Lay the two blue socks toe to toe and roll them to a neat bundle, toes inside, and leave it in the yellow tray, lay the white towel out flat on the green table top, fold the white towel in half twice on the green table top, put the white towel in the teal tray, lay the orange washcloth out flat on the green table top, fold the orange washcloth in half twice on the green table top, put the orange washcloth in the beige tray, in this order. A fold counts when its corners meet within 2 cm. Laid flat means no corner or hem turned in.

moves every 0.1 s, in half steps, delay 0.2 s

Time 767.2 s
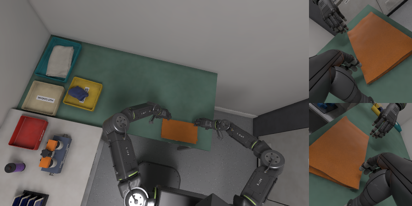C571 R610785301500600501405500533075t512496605i518583606m503583605r489583602l477582589e658695243 L544784314496600501400496508075t512504605i518417605m503417605r490417602l477417588e476693283

R504466470509530516500 L497466460500476479500
R504468465509530516500 L496468456502476477500
R503472461509530516500 L497474450502476477500
R500476457509530516500 L497478450502476477500
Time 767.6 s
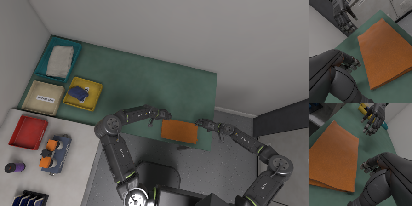C571 R610779298493600506412491546080t512493604i518586605m503586606r489586602l476585587e664691236 L544778311507600502400507495080t512507604i518415606m503415605r490414602l477417589e468690280

R500482457509530516500 L499484450502476477500
R498488457510530515500 L501486452503474479500
R495494460513532515500 L501492455507470478500
R490500458519536516500 L501498455510466475500
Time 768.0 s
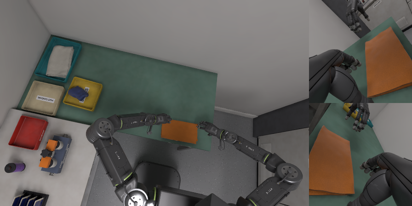C571 R611775292486598513422481559080t512493604i518586605m503586606r489586602l476585587e670690228 L544774303518598505403519482080t512507604i518415606m503415605r490414602l477417589e460689275

R488504458521540516500 L502502456515462474500e465542477
R486506456524542516500e526570432 L503506455515460474500e463568469
R485508455526542515500 L506510455515458474500e462586464
R483508456526542515500 L505514454516458476500e466600461
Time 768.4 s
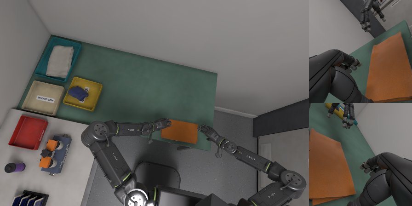C571 R609775287481595525436469571080t512493604i518586605m503586606r489586602l476585587e675694219 L544773297529595514411532467080t512507604i518415606m503415605r490414602l477417589e455691272

R482510458526542515500 L505514456518458474500e475606458
R482512460526542515500 L503514458518458474500
R480512462526542515500 L504514462516458473500
R477514464526542515500 L506514464516458473500
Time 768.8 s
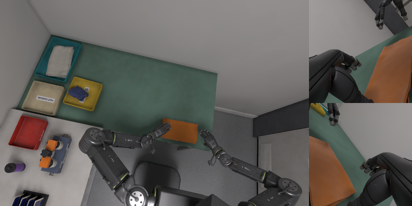C571 R607776280482589542457455578080t512493604i518586605m503586606r489586602l476585587e677705211 L546775290537588530426547451080t512507604i518415606m503415605r490414602l477417589e450705266

R477518467523542512500 L508516464516456479500
R475522471521542506500e463588516 L508520464515456484500e539592487
R475526474518544503500e455596509 L507526465513456491500e544598478
R474530475517544501500e448606497 L507530468512456492500e541606462
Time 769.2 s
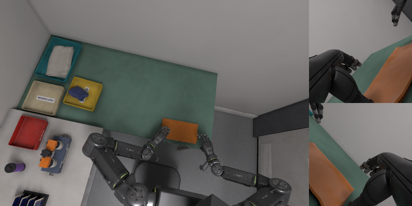C571 R604778276487581557479441578080t512493604i518586605m503586606r489586602l476585587e674716211 L547777285540579546447561441080t512507604i518415606m504415605r490414602l477417589e452719263

R475534477515544503500e440622464 L508532469512456492500e534618429
R476538478514542501500e435630427 L508534472510458494500e526626396
R484540482511536501500e438612419 L505540475509466495500e519606394
R491544484507526499500e446584431 L500544479506474498500e518580408
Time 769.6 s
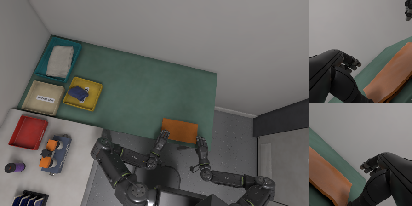C571 R600783273500575566498434575080t512493604i518586605m503586606r489586602l476585587e667732211 L548781281531574560465567435080t512507604i518415606m504415605r490414602l477417589e458735258

R495548488504518499500e454560447 L500548484504482499500e518556429
R496550493503512497500e459548459 L501554492503486500500e520546441
R496556495502510499500e459542464 L502558493503490500500e522542446
R496556495502510499500e459540467 L503556492503490500500e524538448
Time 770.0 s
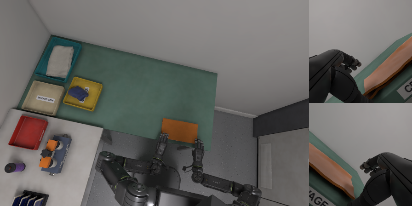C571 R598789270511572569511430571080t512493604i518586605m503586606r489586602l476585587e658748200 L548788278522571567478570433080t512507604i518415606m504415605r490414602l477417589e461750243

R498542494 L502542490
R499524496
hold
hold
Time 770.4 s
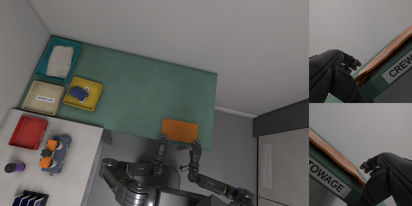C571 R598798270515571569514429569080t512493604i518586605m503586606r489586602l476585587e652754194 L548796277518570569481571432080t512507604i518415606m504415605r490414602l477417589e464756235

R499500498
hold
R499496498 L499496498
R500480497500498500500e507496486 L499480498500504500500e488496492
R502460499500494500500e515490477 L498460501500506500500e477492485
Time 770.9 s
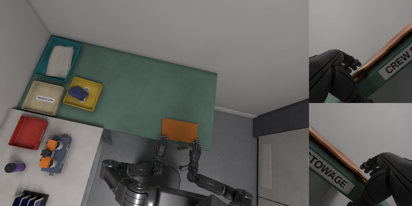C571 R598799270516571569515429569080t512493604i518586605m503586606r489586602l476585587e651755194 L548798277518570569482571432080t512507604i518415606m504415605r490414602l477417589e465757234

R504446499498492501500e521486469 L498446501498508501500e472488479
R506442500498490501500e522482468 L500442503498510501500e470488478
R507446502498490501500e521482466 L498444504497510500500e470488478
R510452505500488500500e522482470 L498450507499512498500e473486481
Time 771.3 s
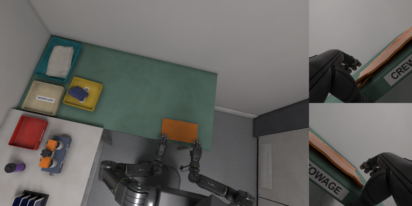C571 R598795270514571569513430570080t512493604i518586605m503586606r489586602l476585587e652753191 L548793277519571568480571432080t512507604i518415606m504415605r490414602l477417589e462756232

R512456508496482498500 L499454508497518503500
R516458513492474499500 L502458511495526504500
R521462519486468499500 L506460516491532505500
R524464522486466499500 L509466516491534505500
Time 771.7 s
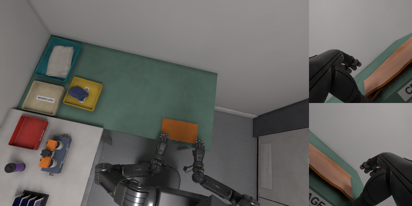C571 R599787270509572568508431572080t512493604i518586605m503586606r489586602l476585587e656750187 L548785278524572565475569433080t512507604i518415606m504415605r490414602l477417589e457754230

R517474517 L508474512493526504500
R511482509494486500500 L505484506
hold
hold
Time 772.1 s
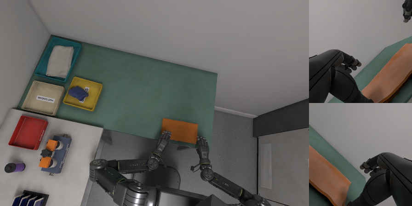C571 R602781274499577564496436577080t512493604i518586605m503586606r489586602l476585587e665741188 L550780281531576557462565435080t512507604i518415606m504415605r490414602l477417589e452747235

hold
hold
R511492509497488500500t500504500i500498500m500498499r500496500l501498501 L507492505497510503500t500495501m500503500r500502500l499501501
R520484520492478499500t500510500i500492500m500493499r500491500l501493503 L512484511495522504500i500503500m500505500r500504500
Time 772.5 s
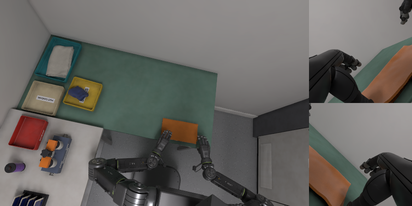C571 R603780274497578563494437578080t512493604i518586605m503586606r489586602l476585587e666739188 L550779281533576556460565435080t512507604i518415606m504415605r490414602l477417589e452746236

R525480529486468499500t500513500i500489500m500489500r500487500l501490504 L517480517491530505500t500496500m500504500r500504500
R526480533485466497500t500512500i500489500m500487500r500487500l500491503 L520482517490534506500i500503500r500503500
R524484537482462494500t500511500i500489500m500488500r500489500l500491502 L524482516486538512500t500497500i499500500m500501500
R521486540479460491500t500507500i500495500m500495500r500495500l500493501 L529484512486540517500t500488501i499505501m500504500
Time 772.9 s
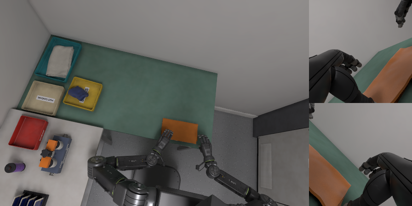C571 R605779277492580559486440579064t513502604i518578606m503579605r489577602l477579590e670734189 L552777282536578551453562438072t513503605i518418606m504419605r490417602l476419589e450744239

R521488543477460488500i500496500m500495500r500497500l500495500 L533484511485542523500t500501500i500501499m500501500
R519488547477458488500t500504500m500499500l500497500 L540484510484542524500t500503500m500499500
R519488550477458485500t501516497i500492499m500495499 L546484511485542526500
R517488551477458485500t500501500i500499500m500499500 L552486511482542526500i500499500e547430604
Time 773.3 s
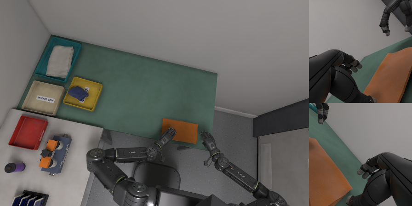C571 R608778282484587547466451580044t513512604i518569606m503569605r489567602l477569592e674725195 L557776284538585537435553445062t513496605i517421606m504421605r490419602l476419589e450737248

R515486548477458485500t500496500i500499500m500499500 L555488508484544527500
R516486547477458485500i500502500 L558490506484544527500
R518486542477460485500 L556490504484544527500
R521488540477462483500 L554490501485542526500
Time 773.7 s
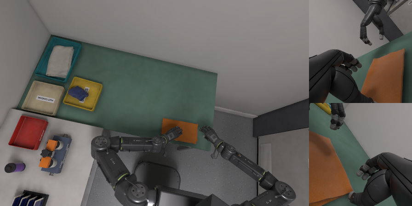C571 R610777290481593531444464575036t513517604i518565605m503566605r489567602l477568592e676711209 L565774285533592521418539458070t512502605i518419605m504419605r490419602l476419589e457728263

R522490531483468480500e431376610 L551494501490538525500
R517494525487472482500e442422576 L548498501494534524500
R507500518491474484500 L550502499497530524500
R502504514491474487500 L548506498500528524500
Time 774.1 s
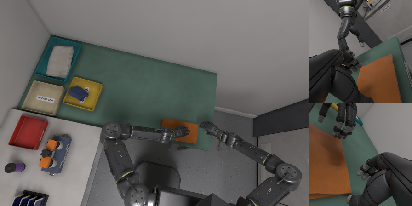C571 R612776296483597516427477564040t513513604i518566605m503566605r489567602l477568592e669688230 L574774285522597507406523477070t512502605i518420605m504419605r490419602l476419589e470714278

R498508513491474487500 L550510497501528523500e612420535
R493512514492474488500e467502539 L547514496500528521500
R490516513494474487500 L547516496500528521500e612440517
R489520512494476487500 L550518497503528521500e602472508
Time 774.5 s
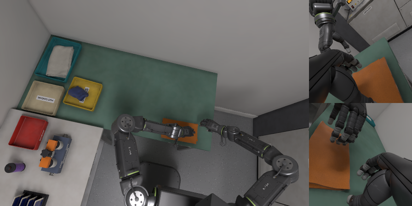C571 R613777299489599509417485553041t513513604i518566605m503566605r489567602l477568592e662683238 L581775285510599503401511493070t512502605i518420605m504419605r490419602l476419589e486702286

R487522509494476487500 L550520494503528521500
R482522507495476488500 L550522491501528520500e577526497
R481522506495476488500 L549524487500530521500
R481522506494476490500 L544524486499528520500
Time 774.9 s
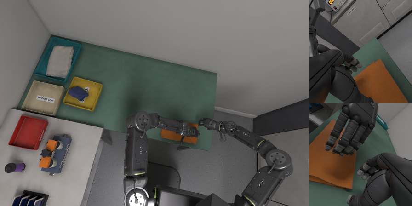C571 R612780301494600504409493542041t513513604i518566605m503566605r489567602l477568592e656684244 L589778285499600503400498509070t512502605i518420605m504419605r490419602l476419589e503695287

R487514503496482493500e477518522 L532518488499520514500
Le523526493
R494502500
hold
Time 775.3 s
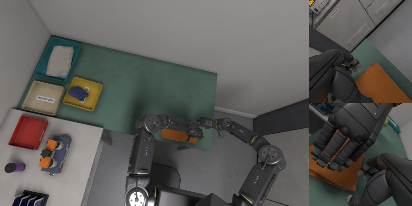C571 R610784302500600501405499530041t513513604i518566605m503566605r489567602l477568592e651686249 L596782283488599504404488524070t512502605i518420605m504419605r490419602l476419589e514700286

hold
hold
Rm500507500r500507500l501502500
Rm500519501r501516500l501510498
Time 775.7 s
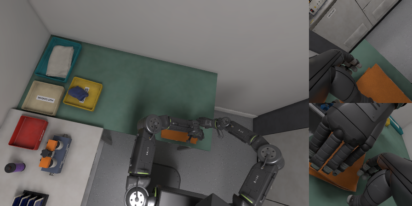C571 R610784302500600501404500528041t513513604i518566605m503566605r489567602l477568592e651687249 L597783283487599504404486525070t512502605i518420605m504419605r490419602l476419589e515702286

Rm500519500r500518499l499516495
Rm501519498r499518497l497515495
Rm501519496r498518495l496514493
Rm500519494r498518493l496513492
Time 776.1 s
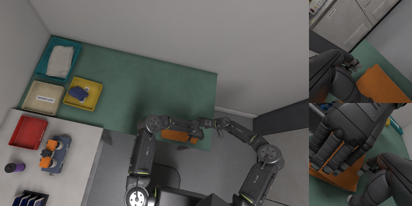C571 R610784302500600501404500528050t513513604i518566605m503584606r489583602l477580589e651687249 L597783283487599504404487525070t512502605i518420605m504419605r490419602l476419589e515702286

Rm500517494r499515494l496511492
Rm500512495r499511495l496510492
Rm500508497r499507497l498506495
Rm500506498r499506497
